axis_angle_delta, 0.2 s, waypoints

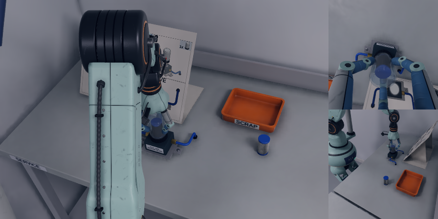R 427 172 98, 0 0 -100, 28 96 0, 44, tips 0 -30 146, 24 16 146, -26 15 146. Base. Camera -215 -246 917, 61 37 -70, 43 -90 -10

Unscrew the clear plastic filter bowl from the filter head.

position: -0.1 -0.1 0.4; rotation: 0.00 0.00 1.00 9.5; gripper: 2.9; thumb: 0.0 2.3 -1.0; index: -3.0 -2.1 -1.9; middle: 3.2 -1.9 -1.9
